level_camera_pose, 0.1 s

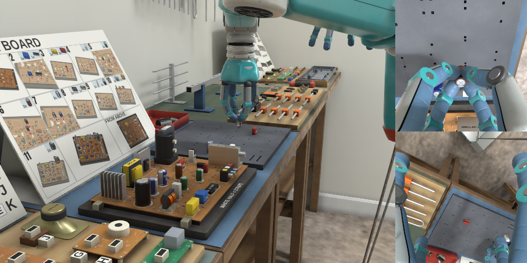R 348 86 1099, 0 100 0, -64 0 -77, 126, tips 0 -73 123, 72 0 123, 0 72 123, -72 0 123. L 92 233 957, 0 100 0, 93 0 37, 7, tips 0 10 123, 10 0 123, 0 -10 123, -10 0 123. Base. Camera 296, 0 27 96, 100 0 0
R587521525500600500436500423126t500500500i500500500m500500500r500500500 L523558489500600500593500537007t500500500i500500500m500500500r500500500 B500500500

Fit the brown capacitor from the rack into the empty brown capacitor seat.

R587522525500600500436500423126 L516556480500600500593500537000t500487492i480500488m500519488r520500487
